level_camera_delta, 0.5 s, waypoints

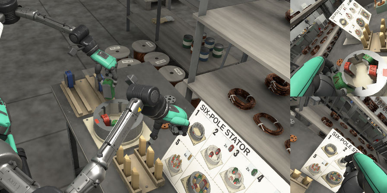R 100 667 667, 0 100 0, 88 0 48, 72, tips 15 -12 123, 15 106 124, 6 44 75, -10 40 66, -21 39 59. L -114 755 1034, 8 99 -9, -95 10 29, 21, tips 15 -22 124, 15 -70 125, 6 -44 63, -10 -42 56, -22 -41 51. Camera 1742, 3 62 79, 100 -4 0

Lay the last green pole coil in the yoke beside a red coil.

R499500499500500500499t500500500i500500500m500499500r500500500l501500500 L540532483498470494485t502475493i503524493m500500500r500500500l501501501
